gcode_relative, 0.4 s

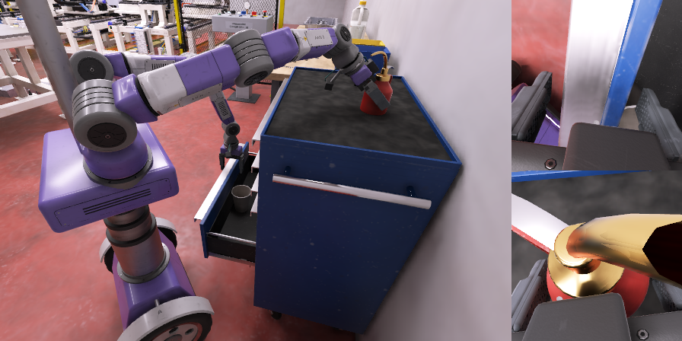R 766 -286 635, 59 -43 -68, -59 -80 0, 94. L 489 190 168, 0 0 -100, 71 -71 0, 86. Camera 32 -766 925, 43 69 -59, 86 -51 2

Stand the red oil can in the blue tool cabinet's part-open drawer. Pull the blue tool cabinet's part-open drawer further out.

T1 G91 G1 X0.0 Y-0.4 Z-0.6 A0.0 B0.0 C0.0 S54.0
T2 G91 G1 X-0.1 Y-0.1 Z-0.2 A0.0 B0.0 C0.0 S46.0
